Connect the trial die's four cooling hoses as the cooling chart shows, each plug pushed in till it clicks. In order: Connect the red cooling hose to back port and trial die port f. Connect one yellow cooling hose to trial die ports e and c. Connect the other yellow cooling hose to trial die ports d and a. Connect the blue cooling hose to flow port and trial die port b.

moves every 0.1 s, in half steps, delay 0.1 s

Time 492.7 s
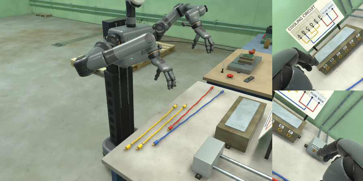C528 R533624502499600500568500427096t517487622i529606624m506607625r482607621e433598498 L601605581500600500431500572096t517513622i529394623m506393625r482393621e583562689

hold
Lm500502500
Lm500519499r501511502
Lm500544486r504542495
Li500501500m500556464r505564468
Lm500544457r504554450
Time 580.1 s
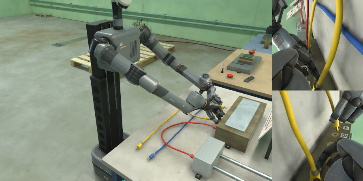C528 R615686493552567447566508575005t517530608i525557609m506545563r486542556e497613500 L631685533568552448557508582005t518470608i525442609m506455564r486457556e560645643

R499506494t500499500i500501500
R495506496500500500500t500498500
Rt500497500i500502500
R495502496t500497500i500502500 L500500497
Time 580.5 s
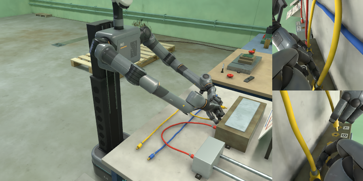C528 R615686493552567447566508575007t517529608i525559609m506545563r486542556e496613499 L631685533568552448556508582005t518470608i525442609m506455564r486457556e560645643

R496492499t501495500i501507500m500500502r500499502
R492480501t500494500i501511499m500499505r500499505 L497500498
R483466499t500497500i501510499m500498507r500500506 L493500492
R469456494i501505500m500499508r500499505 L489500481500496503500
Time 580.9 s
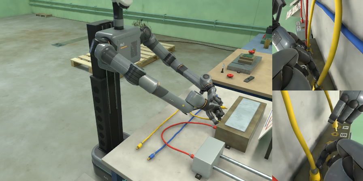C528 R614683492552566447566508575017t518523608i526568609m506544567r487541559e494608495 L631685532568552448557508582005t518470608i525442609m506455564r486457556e560645642

R451456484i500500501m500500506r500499505 L485500465500490503500
R440464476i500498500m500501504r500499504 L482502452499488502500
R452476477i500498500r500499503 L488506457500492500500t501493497
R471488485m500500501 L499512469502496501500t501491496i500507496
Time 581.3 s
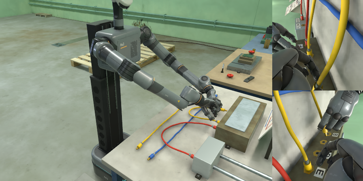C528 R603674489553566446566508575017t517523608i526570609m506544574r487541565e485598485 L628686524570553452551509585005t518470608i525442609m506455564r486457556e561645637

R488496496m500500501r500500501 L506510482t501494497i500505497
R497500500 L508506493
L505500497
hold
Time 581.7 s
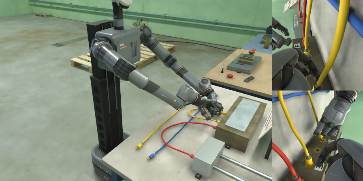C528 R601673488553566447566508575017t517523608i526569609m506544575r487540567e483598484 L629688521570554453550509586005t517470608i525442609m506455564r486457556e561645633

hold
hold
L500496503500492500500t502492497
L500492503498486499500i500506497
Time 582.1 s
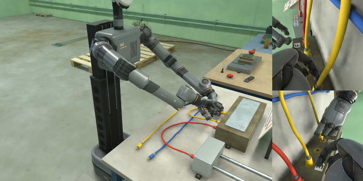C528 R601673487553566447566508575017t517523608i526569609m506544575r487540567e483598484 L629688521571554454549509587005t517470608i525442609m506455564r486457556e561645634

L501494498t502491496i500507497
L503498492500498503500
L507494491505498509500e525476491
L506492492510496516500e545452492
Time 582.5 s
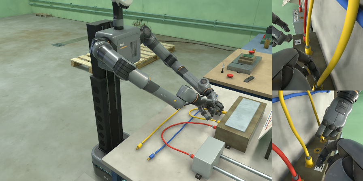C528 R601673488553566447566508575017t517523608i526569609m506544575r487540567e483598484 L630687520572555458544510589005t517470608i525442609m506455564r486457556e564642633

L509492495510496516500t501490496i499508496e540450488
L512492494508498512500t502488495i499510495e525464484
L509494495t502486494i499511494
Lt502484493i499513493
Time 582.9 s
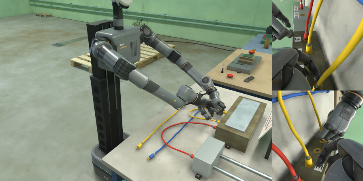C528 R601673488553566447566508575017t517523608i526569609m506544575r487540567e483598484 L631686519568564463542508591005t517470608i525442609m506455564r486457556e570635632

L505500497t503483492i499514491
Lt503481491i499516490
hold
L505498497502500501500t505474484i498522483
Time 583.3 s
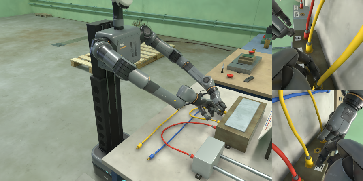C528 R601673488553566447566508575017t517523608i526569609m506544575r487540567e483598484 L632686519567564464542508591005t517470608i525442609m506455564r486457556e570635631

L507500495t505472483i498523482
L511500493502500501500t506471483i498524482
L513500490
L516500487
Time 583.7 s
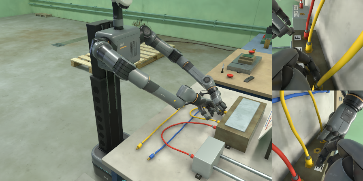C528 R600673488553566447566508575017t517523608i526569609m506544575r487540567e483598484 L632686519566566464542507591005t516470608i525442609m506455564r486457556e570634630

L518500486
L522500485504500495500
R504506495 L522502482510500490500
L518504484514500488500
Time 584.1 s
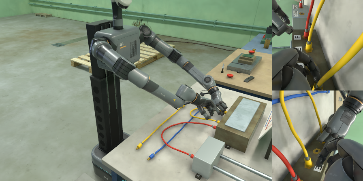C528 R600673488553566447566508575017t517523608i526569609m506544575r487540567e483598484 L633686518568565466542504591005t517470608i525443609m506455564r486457556e571632628

L521502483516500487500
L522502485513500490500
hold
hold
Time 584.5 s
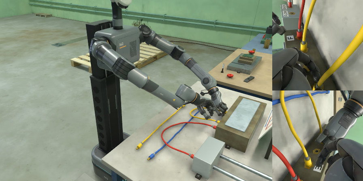C528 R600672488553566447566508575017t517523608i526569609m506544575r487540567e483598484 L633686518572563472542492590006t518471608i525443608m506455564r486457556e575626626

hold
L517502491t502480490i499517490
L514502496498498499500t500495498i499505498
R507506495 L508502499t500501500i500499500
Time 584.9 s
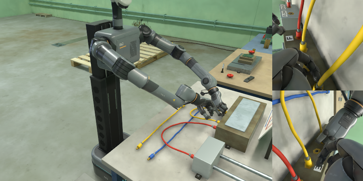C528 R600673488553566447566508575017t517523608i526569609m506544575r487540567e483598484 L633686518572563472542492590006t518471608i525443608m506455564r486457556e575626626

L503502502t500502500
R503502500 L498502503t500503500i500498500
R502500501 L495502506t500503500i500497500
R500498503 L495494506t500506500i501491500m500501503r500501502
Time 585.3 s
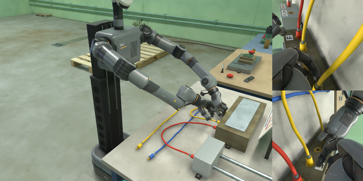C528 R601674487552566447566508575017t517523608i526569609m506544575r487540567e483598484 L633686518573563472542493591009t518473608i525441608m506455564r486457556e576624628

L497486508t499504500i501490501m500501507r500501505
R493500499500502497500 L494474511t499502500m500502507r500500506
R482502496502504494500 L490468515496500502500m500500507r500501505
R466502491503508487500 L487464526489500501500i500499500m500500505r500501505
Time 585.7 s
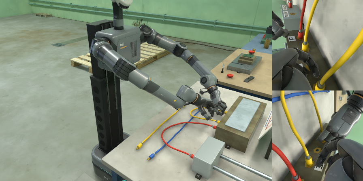C528 R600674487553566446567507574017t517523608i526569609m506544575r487540567e481599483 L632682520573562472541493591017t518477608i526432609m506457570r487458561e578620632

R450500486503512480500e421560473 L480470538485502503500t500499500r500501504
R438500482503516474500e404580480 L476472547482502504500r500501503
R432500479504518470500e390598494 L476478553479500504500m500500501
R427500476505518468500 L478482557478500503500
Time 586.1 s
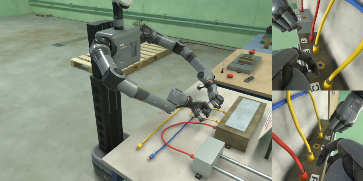C528 R589674484557559442574495567017t517523608i526569609m506544575r487540567e461615479 L627675529571560464542505591016t518477608i526431609m506457574r487460566e575624648

R426500474505520468500 L478484559478500503500
R423500475502524471500 L472484557477496500500
R419502479501526476500 L464486555478492495500
R416502484504528482500 L449488554482486491500
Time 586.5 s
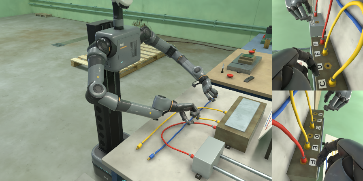C528 R572673478558548434581477554017t517523608i526569609m506544575r487540567e439633486 L621672541571554455541521589016t518477608i526431609m506457575r487460566e560638663

R415504489506532487500 L436488552486480489500
R412504492505534491500e438504514 L427488547487476484500
R410504495507536495500e442498512 L418492545488474483500e469486555
R411504493507536498500e446498516 L418494542490474484500e464496543
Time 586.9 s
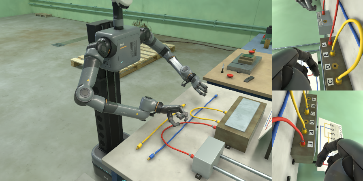C528 R552674476545546424589468533017t517523608i526569609m506544575r487540567e424635489 L607669552582543461530527592016t518477608i526431609m506457575r487460566e551637677

R412506492506536499500e451500520 L423494539491474485500
R420508488504536501500e461502517 L433500526495472491500
R431510484505534504500 L444508512498470499500
R441510478505532509500 L458514498503468505500
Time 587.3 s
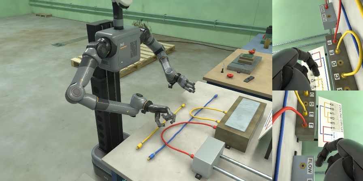C528 R533675474525550417594466508017t517523608i526569609m506544575r487540567e415634493 L592668560591534476513530594016t518477608i526431609m506457575r487460566e541643680

R449512475506530512500 L467520487507468511500
R453514473504528514500 L471524482509468515500
R453514473504528514500 L473524479510468516500
R453514473506528512500 L472522478509468515500
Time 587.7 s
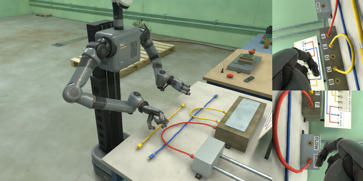C528 R521678468502554416596475486017t517523608i526569609m506544575r487540567e412635495 L585673558590543500488525596016t518477608i526431609m506457575r487460566e533655667

R454512474506528512500e499502502 L472524478509468515500e467544423
R454512474506528515500 L473522479509468515500e469536420
R456512472504528514500 L475522480509468515500
R459512475506526512500 L476520481507470513500
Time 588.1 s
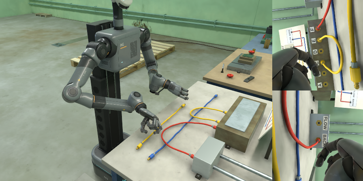C528 R510681462480557421593485465017t517523608i526569609m506544575r487540567e412636495 L578678554582552525462516591016t518477608i526431609m506457575r487460566e525664650

R463512479504522511500 L480518484507476513500
R474508484502516507500 L486514489505482509500
R483504489502510504500 L491508493503488505500
L495504496
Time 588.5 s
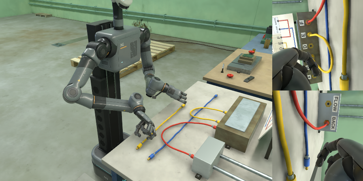C528 R502683458465558426587492452017t517523608i526569609m506544575r487540567e411637496 L574682551572556540446508584016t518477608i526431609m506457575r487460566e520666639

hold
L500500500499500502500
hold
R500502500 L502502501
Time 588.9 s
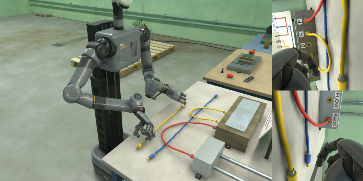C528 R502683458464558427587493451017t517523608i526569609m506544575r487540567e411637496 L574683551571557541445508583016t518477608i526431609m506457575r487460566e520666639

R494510501 L503512502
R492520501 L508522503
R490530503 L509534505
R490538503 L508542503
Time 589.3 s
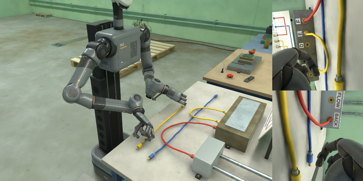C528 R500686458464558427587493451017t517523608i526569609m506544575r487540567e411637497 L575686551571557541445508583016t518477608i526431609m506457575r487460566e520666640

R493538502 L504540501
R497534500t500503500i500497500 L502534501t500497500i500503500
R500526500t500505500i500495500 L500526500t500495500i500505500
R500518500 L500518500
